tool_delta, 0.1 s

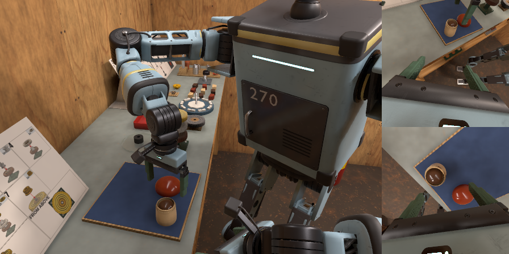R -66 526 601, 0 100 0, -83 0 55, 108. L 65 486 368, -42 69 58, 81 0 59, 95. Base. Camera 638, 0 49 87, 100 -1 0

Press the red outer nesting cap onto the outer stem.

R459527504500500500501 L501500500500500500500
